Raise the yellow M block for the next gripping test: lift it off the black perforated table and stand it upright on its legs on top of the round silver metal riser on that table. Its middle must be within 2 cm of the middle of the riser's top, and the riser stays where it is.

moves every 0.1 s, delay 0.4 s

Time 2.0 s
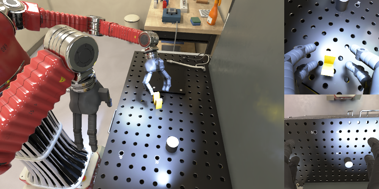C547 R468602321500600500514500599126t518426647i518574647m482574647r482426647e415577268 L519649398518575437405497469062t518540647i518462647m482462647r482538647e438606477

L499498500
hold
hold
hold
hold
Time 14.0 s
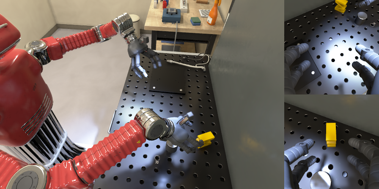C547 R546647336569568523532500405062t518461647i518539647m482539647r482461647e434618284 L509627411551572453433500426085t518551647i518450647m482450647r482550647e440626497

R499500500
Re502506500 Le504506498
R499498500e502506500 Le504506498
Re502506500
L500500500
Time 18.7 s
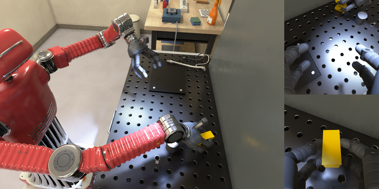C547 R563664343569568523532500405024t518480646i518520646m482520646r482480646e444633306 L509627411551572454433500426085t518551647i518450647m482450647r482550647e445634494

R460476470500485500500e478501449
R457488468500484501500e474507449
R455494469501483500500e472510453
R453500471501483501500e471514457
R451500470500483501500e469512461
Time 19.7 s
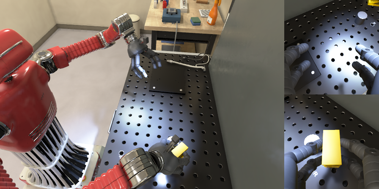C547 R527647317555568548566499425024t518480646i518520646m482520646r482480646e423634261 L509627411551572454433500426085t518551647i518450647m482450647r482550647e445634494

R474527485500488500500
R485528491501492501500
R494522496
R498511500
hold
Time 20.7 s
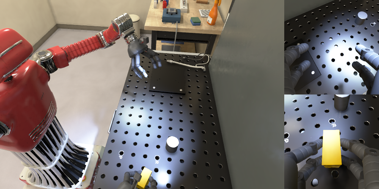C547 R500661301535568565588500453024t518480646i518520646m482520646r482480646e403645246 L509627411551572454433500426085t518551647i518450647m482450647r482550647e445634494

R499505500
R499504500
R499502501t500514494i500478491m500478491r500522491
Rt500505499i500492498m500492498r500508498e499497499
Rt500499500i500500501m500500501r500500501
Ri500501500m500501500r500499500
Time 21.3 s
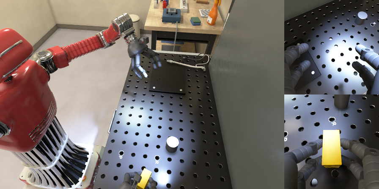C547 R500663301534568565588500453024t518480646i518520646m482520646r482480646e403645246 L509627411551572454433500426085t518551647i518450647m482450647r482550647e445634494

Rt500500499
Rt500500499i500500499m500500499r500500499
Rt500498499i500502499m500502499r500498499
Rt500493501i500507500m500507500r500493500
Rt500493501i500507500r500493500
Rt500496501i500505500r500495500
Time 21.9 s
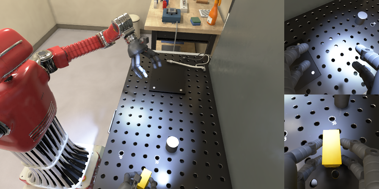C547 R500664301535568565588500453029t518478646i518522647m482522647r482478647e402645245 L509627411551572454433500426085t518551647i518450647m482450647r482550647e445634494

R499498500499500500500i500502500r500498500
R500498500495500502500t500496500i500504500m500504500r500496500
R500497501490500505500t500498500i500502500m500502500r500498500
R500495503486500507500t500495500i500505500m500505500r500495500
R500495504484500508500t500493500i500507500m500507500r500493500
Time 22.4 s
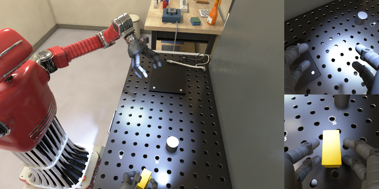C547 R500664301535568565588500453042t518471647i518529646m482529647r482471646e402645245 L509627411551572454433500426085t518551647i518450647m482450647r482550647e445634494

R500496503484500509500t500493500i500507500m500507500r500493500
R501497503484500509500m500505500
R501498504484500509500
R501498504483500509500
R500499503483500508500
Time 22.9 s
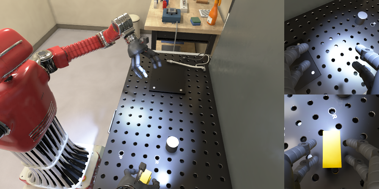C547 R500663301526584548588500453056t518464647i518536646m482535647r482465646e409639249 L509627411551572454433500426085t518551647i518450647m482450647r482550647e445634494

R500500503483500508500
R500500503483501509500
R501500504483500509500e519484526
R501500504483500508500e518484527
R500500503484500508500e516485527
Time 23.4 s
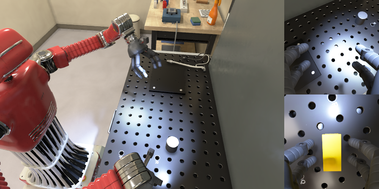C547 R500664302510597520588500453061t518461647i518538646m482539647r482462646e421631259 L509627411551572454433500426085t518551647i518450647m482450647r482550647e445634494

R500500503484500509500e514483529
R500502502483500509500e514484531
R501502502483500508500e514486532
R500500503484500508500e513487534
R499500502486500508500e510490532
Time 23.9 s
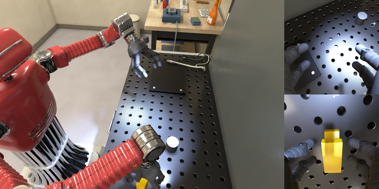C547 R500665303492599487588501452061t518461647i518538646m482539647r482462646e432621276 L509627411551572454433500426085t518551647i518450647m482450647r482550647e445633494

R501499502488500506500e509493529
R500498501493500503500e505496517
Le501502500
hold
hold
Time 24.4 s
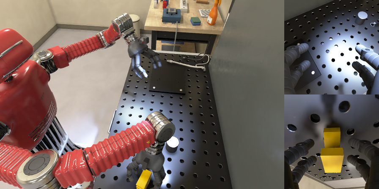C547 R501666303479590462588501452061t518461647i518538646m482539647r482462646e438615291 L510627411551572454433500426085t518551647i518450647m482450647r482550647e445634494

hold
hold
R500500499
R499500499
hold
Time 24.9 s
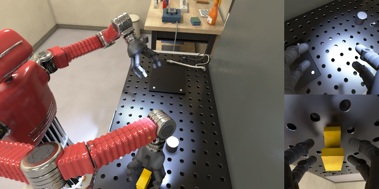C547 R501666303477588459588500452061t518461647i518539646m482539647r482462646e439614295 L509627411551572454433500426085t518551647i518450647m482450647r482550647e445634494

hold
hold
hold
R499502501t500502500i500498500m500498500r500502500
R499505502t500506500i500494500m500494500r500506500
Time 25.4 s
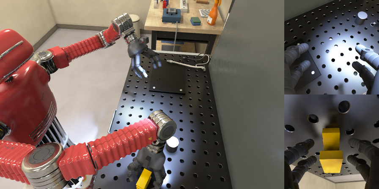C547 R501667303477588459588500452061t518461647i518539646m482539647r482462646e439614295 L510627411551572454433500426085t518551647i518450647m482450647r482550647e445634494

R498504502t500509500i500491500m500491500r500509500
Rt500511500i500489500m500489500r500511500
R499499500t500511500i500489500m500488500r500511500
Rt500511500i500488500m500488500r500511500
Rt500505499i500494499m500493499r500506499
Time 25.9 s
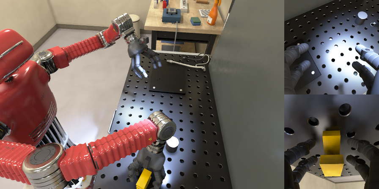C547 R501668303477588459588500452054t518465647i518535646m482535647r482465646e439615295 L509627411551572454433500426085t518551647i518450647m482450647r482550647e445634494

Rt500515495i500479493m500479492r500521493
Rt500524489i500467484m500467483r500533484
Rt500526487i500464481m500464481r500536481
R499498500t500525488i500465482m500465482r500534482
Rt500524489i500466483m500466483r500533484
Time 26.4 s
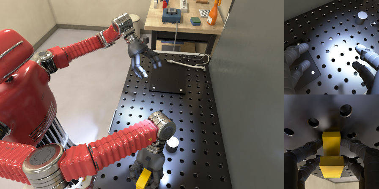C547 R501669303477588459588500452027t518479646i518522646m482521647r482478646e439615295 L509627411551572454433500426085t518551647i518450647m482450647r482550647e445634494

hold
hold
hold
hold
R498497500
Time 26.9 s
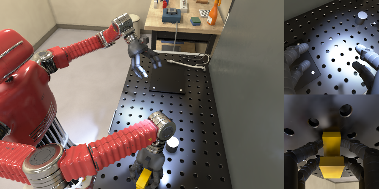C547 R501669303477588459588500452024t518481646i518520646m482520645r482480645e439615295 L509627411551572454433500426085t518551647i518450647m482450647r482550647e445634494

R498496500
hold
R499498501
hold
hold
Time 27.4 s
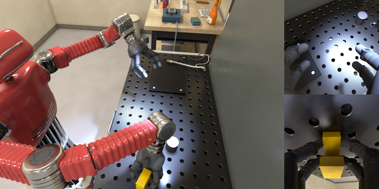C547 R501668303477588459588500452024t518481646i518520646m482520645r482480645e439615295 L509627411551572454433500426085t518551647i518450647m482450647r482550647e445634494

R499494500
R499489500e497491502
R498482500504500497500e494483496
R498476500508500494500e489480486
R499474499512501492500e486485478
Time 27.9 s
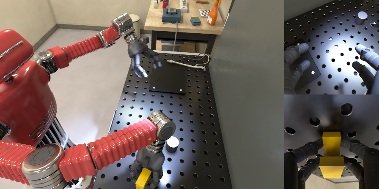C547 R501668303477588459588500452024t518481646i518520646m482520645r482480645e439615295 L509627411551572454433500426085t518551647i518450647m482450647r482550647e445634494

R499474499515501491500e485488474
R502476502516501491500e486491477
R505476505516501490500
R507479509516501490500
R509483511516501490500
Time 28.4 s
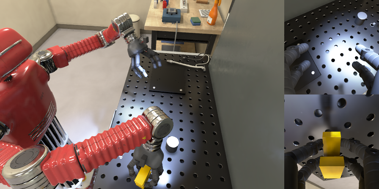C547 R501657304487596474587499451024t518481646i518520646m482520645r482480645e433606287 L509627411551572454433500426085t518551647i518450647m482450647r482550647e445633495

R511489514516501490500
R512493517516501490500
R513496517516501490500
R513498516515501490500
R514500517515502490500
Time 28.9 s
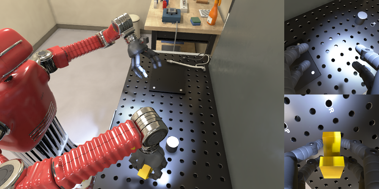C547 R505648308503600500586497449024t518481646i518520646m482520645r482480645e429604280 L509627411551572454433500426085t518551647i518450647m482450647r482550647e445633495

R513499517516501490500
R513499517516501490500
R513499517516501489500
R513499517516501490500
R513500517516501490500
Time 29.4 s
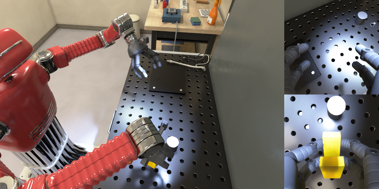C547 R514647320523592531584497446024t518481646i518520646m482520645r482480645e427612272 L509627411551572454433500426085t518551647i518450647m482450647r482550647e445633495

R513500517516501490500
R513500517516501489500
R514501517516501489500
R514502517516501490500
R512504516514501491500
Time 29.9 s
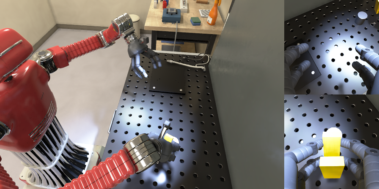C547 R522647329538576552583497444024t518481646i518520646m482520645r482480645e425620267 L509627411551572454433500426085t518551647i518450647m482450647r482550647e445633495

R510506514512501492500
R507507510508501495500
R503507506e501506501
R501503502
R499500500500500499500
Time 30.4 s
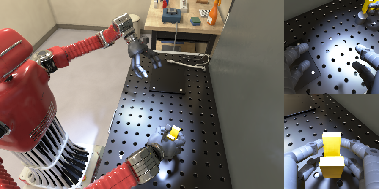C547 R530649339552549570581498441024t518481646i518520646m482520645r482480645e426635265 L509627411551572454433500426085t518551647i518450647m482450647r482550647e445633495

Rt500523489i500466482m500467484
hold
hold
R499503500
R499508500
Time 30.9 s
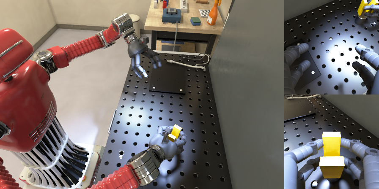C547 R531651340553546571581498441024t518481646i518520646m482520645r482480645e426637265 L509627411551572454433500426085t518551647i518450647m482450647r482550647e445633495

R500509500
R500506500
R499502500
hold
hold
Rt500515494i500477491m500478492r500521492
